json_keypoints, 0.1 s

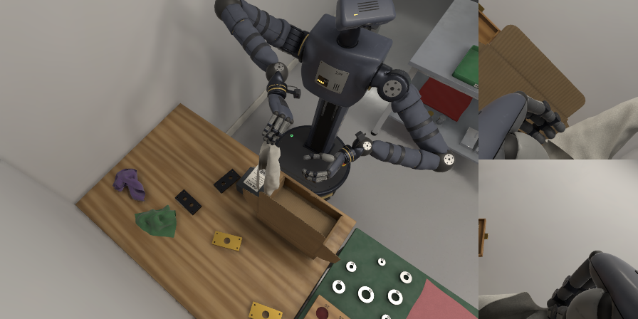R 574 -4 520, 85 3 -53, 28 82 50, 0, tips 13 42 124, 18 51 126, 5 48 126, -13 47 121, -27 49 110. L 498 105 332, 41 -91 -9, -91 -41 0, 40, tips 15 -19 124, 21 -74 126, 4 -74 125, -12 -74 122, -28 -77 109. Base. Camera 1016 226 1386, -34 -29 -89, -56 82 -5
{"right": {"points": [472.8, -8.1, 583.5, 571.5, -12.3, 514.6, 577.2, 4.1, 524.6], "thumb": [13.0, 42.5, 124.4], "index": [18.0, 50.9, 125.6], "middle": [4.5, 48.0, 126.1], "ring": [-12.6, 47.1, 121.2], "little": [-27.5, 49.0, 109.6]}, "left": {"points": [448.7, 213.4, 342.6, 470.8, 92.2, 332.1, 525.3, 116.9, 332.0], "thumb": [15.2, -19.5, 124.2], "index": [21.2, -74.1, 125.6], "middle": [3.9, -74.5, 125.3], "ring": [-12.5, -74.5, 121.9], "little": [-27.7, -76.7, 109.2]}, "base": [0.0, 0.0, 0.000]}

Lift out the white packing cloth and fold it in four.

{"right": {"points": [475.2, 0.9, 585.4, 571.6, -14.2, 514.8, 578.1, 3.0, 523.0], "thumb": [17.7, 69.0, 112.0], "index": [19.7, 34.2, 118.6], "middle": [5.0, 39.3, 121.4], "little": [-27.4, 49.0, 109.5]}, "left": {"points": [448.5, 213.4, 342.9, 470.6, 92.2, 332.2, 525.1, 116.9, 332.2], "thumb": [15.0, -19.6, 124.2], "middle": [3.9, -74.6, 125.3], "little": [-27.9, -76.6, 108.7]}}
